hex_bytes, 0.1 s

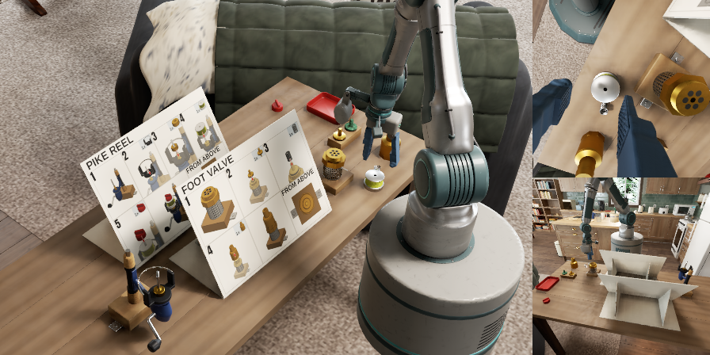R 323 1305 1608, -6 100 1, -90 -6 42, 63. Base. Camera 1410, 2 66 75, 100 -3 0

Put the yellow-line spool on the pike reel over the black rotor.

8017F88618008008004E2800800800
